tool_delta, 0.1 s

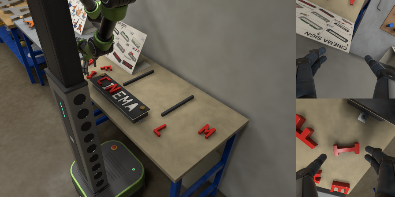R -405 904 1404, 0 100 0, -36 0 -93, 95, tips 0 -57 145, 12 56 147, -12 55 147. L -279 608 1799, 0 100 0, -84 0 54, 96, tips 0 57 146, 12 -56 147, -12 -56 147. Base. Camera 961, 0 64 77, 100 0 0

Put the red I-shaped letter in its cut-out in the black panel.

R500501523500500500501t500500500i500501500m500500500 L500500500500500500501t500500500i500500500m500499500 B500500500
